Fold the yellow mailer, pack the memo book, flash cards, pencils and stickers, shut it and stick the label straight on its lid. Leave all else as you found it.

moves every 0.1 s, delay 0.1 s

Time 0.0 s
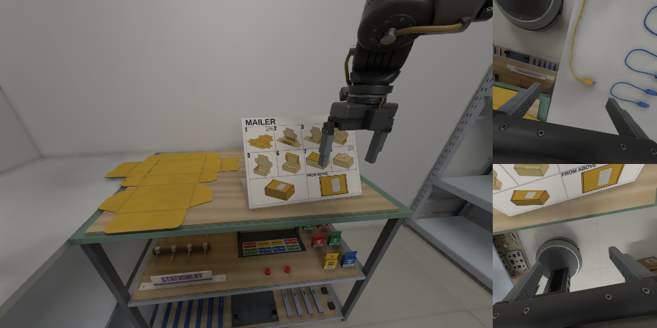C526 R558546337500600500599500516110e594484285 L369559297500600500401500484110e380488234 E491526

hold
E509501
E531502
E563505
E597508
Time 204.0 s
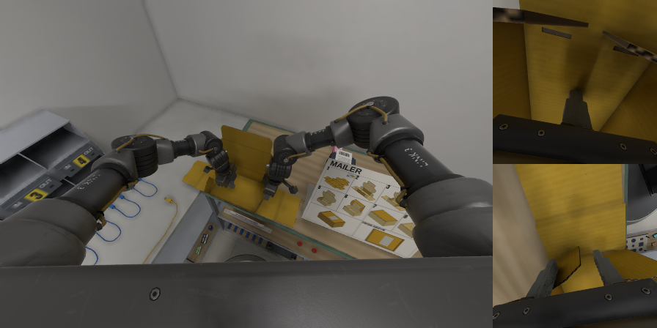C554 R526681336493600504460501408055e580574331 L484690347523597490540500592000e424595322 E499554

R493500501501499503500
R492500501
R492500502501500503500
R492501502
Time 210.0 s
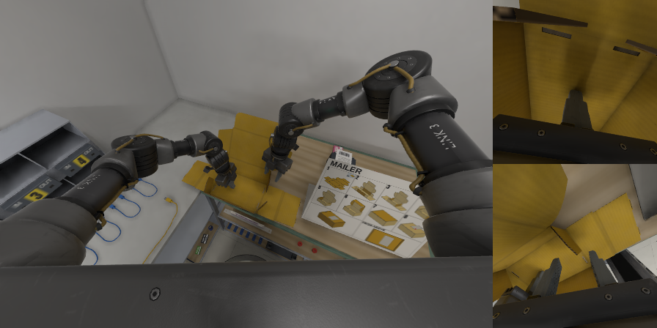C554 R527660345491599488578500437048e577550333 L484690347523597490540500592000e424595322 E499554

R500498509498480502500
R500498509499482502500
R499499507500488501500
hold
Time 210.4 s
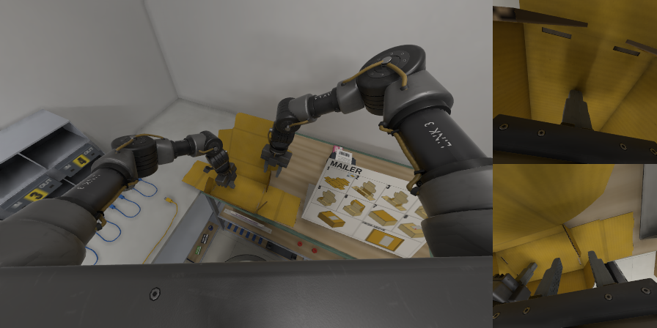C554 R527659348492598485591501459044e573549334 L484690347523597490540500592000e424595322 E499554

hold
hold
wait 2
R500509500
R499517499
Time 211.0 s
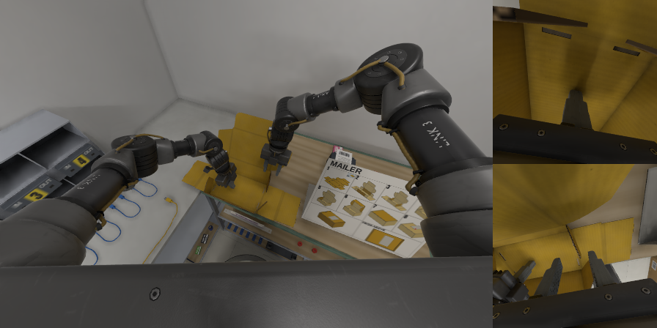C554 R527659349492599485592501461044e572549334 L484690347523597490540500592000e424595322 E499554

R499522498
R498521498
R499521498
R499522497
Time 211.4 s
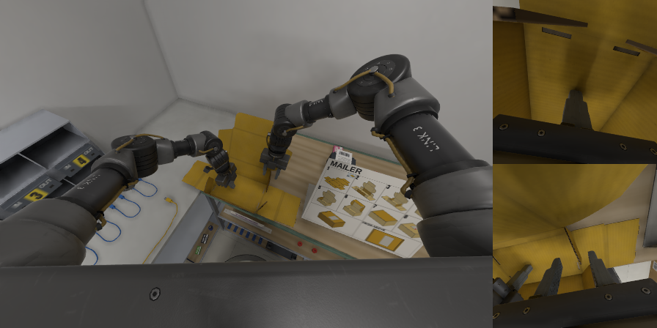C554 R527666347493598484592501461044e571556334 L484690347523597490540500592000e424595322 E499554

R500521498
R500520497
R499520497
R498519497
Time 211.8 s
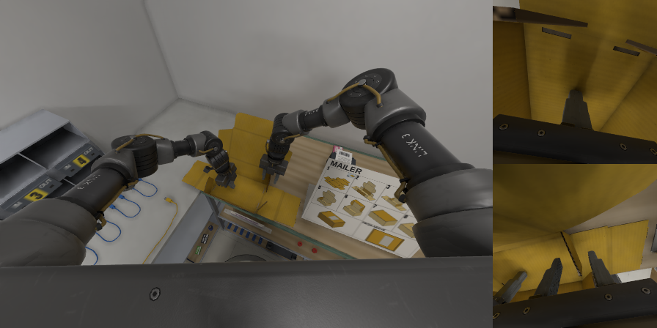C554 R527674346493598484592501461044e570562334 L484690347523597490540500592000e424595322 E499554

R499514499500500499500
hold
hold
R500500501
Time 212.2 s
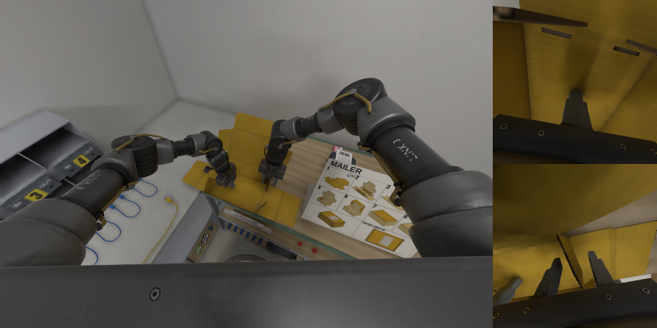C554 R526679345493599484592500461044e568564334 L484690347523597490540500592000e424595322 E499554

hold
R499501502499500500491
hold
R498501502500499500482
R498501502
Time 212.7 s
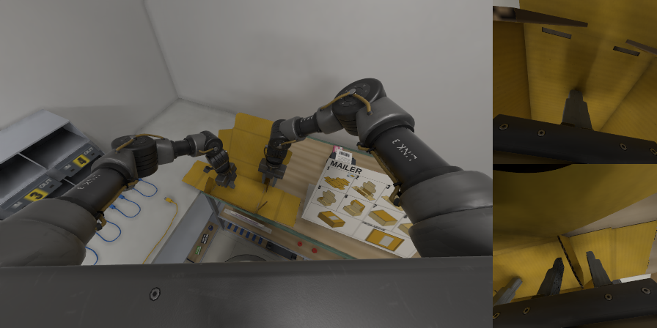C554 R526679345493598484592500461029e568565334 L484690347523597490540500592000e424595322 E499554

R498501503500500501491
R498502503
R498502502500500500492
R498501501
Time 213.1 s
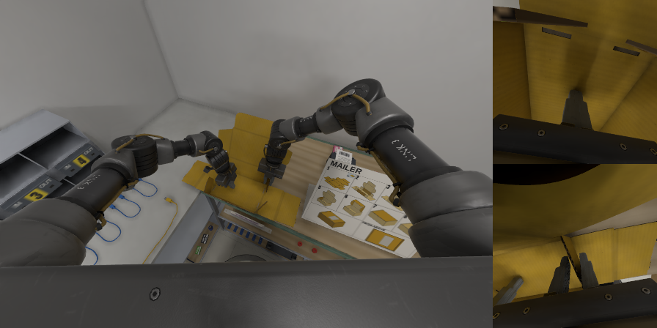C554 R526679346493598484592501461017e568565334 L484690347523597490540500592000e424595322 E499554

R498501501500500500491
R498501502
R499501502
hold
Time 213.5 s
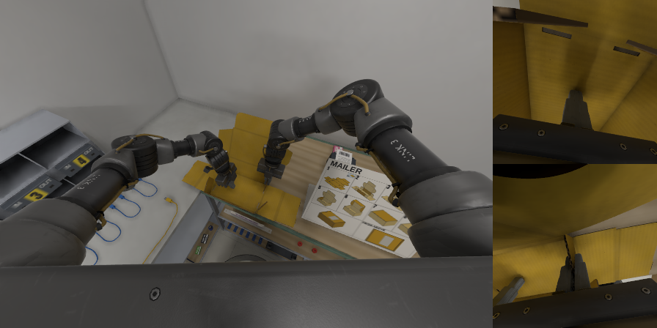C554 R525679346493598484592501461002e567565334 L484690347523597490540500592000e424595322 E499554

hold
hold
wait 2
R499502501502499499500
R499503499505500498500
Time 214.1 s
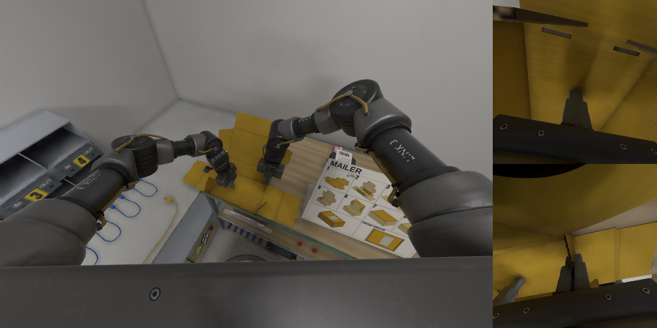C554 R524679346493599485592501461002e566565334 L484690347523597490540500592000e424595322 E499554

R498503498507500497500
R498504498508500496500
R498504498508500496500
R498504498508499497500
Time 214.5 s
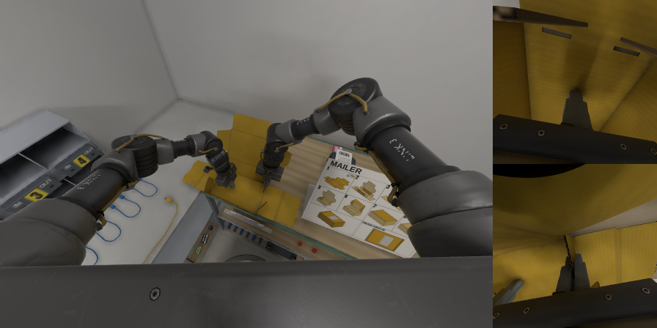C554 R524680345498600496592500461002e565564334 L484690347523597491540500592000e424595322 E499554

R498504499508499497500
R498504499508500497500
R498505499508500496500e495507499
R498505499508500496500
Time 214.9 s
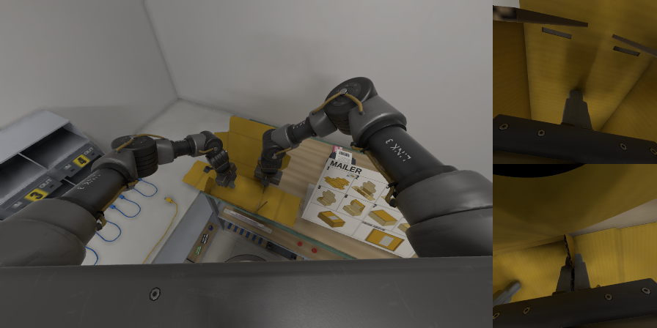C554 R523681344503600508592501461002e562565334 L484690347523597491540500592000e424595322 E499554

R499504499506500498500
R499503500502499499500
hold
hold
